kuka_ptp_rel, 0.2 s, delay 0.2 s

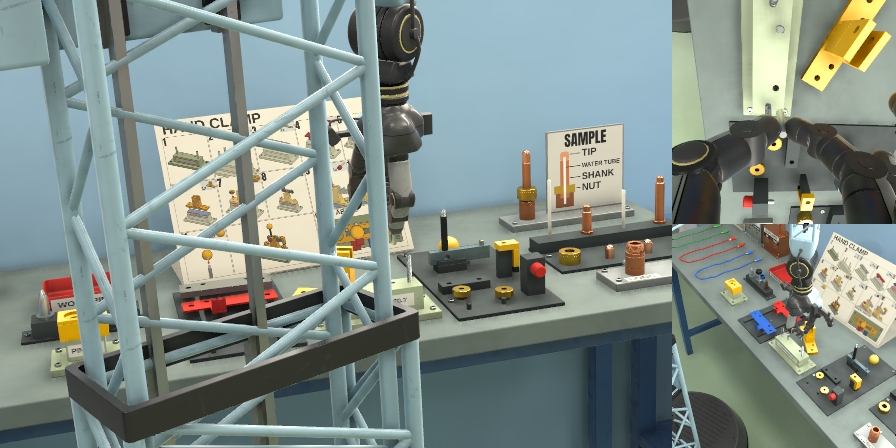R joints 73 60 4 121 2 -4 -52, 254 -465 149, 8 -3 -100, 93 -36 9, 2, tips 0 -15 175, 30 95 176, 0 10 178, -30 95 176. Torso joints 898. Camera -952 478 585, 79 -55 -28, -59 -81 -7

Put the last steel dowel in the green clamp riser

PTP_REL {A1 0.22, A2 1.69, A3 0.29, A4 -1.06, A5 2.36, A6 -0.64, A7 -2.59}
GRIP(0.0)
